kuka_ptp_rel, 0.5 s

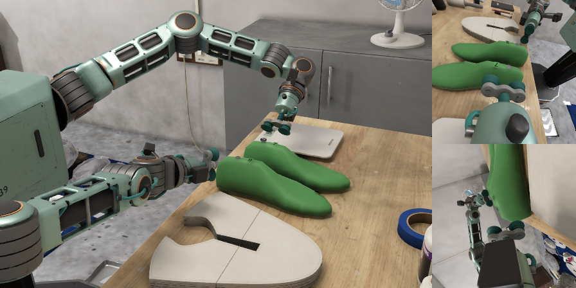R joints 96 10 78 105 6 20 9, 487 224 93, 28 92 -28, -8 -27 -96, 40. L joints 128 56 25 68 2 -87 65, 560 432 99, -5 -85 -52, -100 7 -3, 40. Torso joints 451. Camera 944 -610 637, -42 78 -46, 89 45 -4

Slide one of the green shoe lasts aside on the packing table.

R: PTP_REL {A1 -2.69, A2 -1.05, A3 -1.00, A4 -0.72, A5 -4.61, A6 2.14, A7 -3.58}
L: PTP_REL {A1 -3.71, A2 1.38, A3 4.82, A4 -1.18, A5 0.94, A6 0.47, A7 2.31}
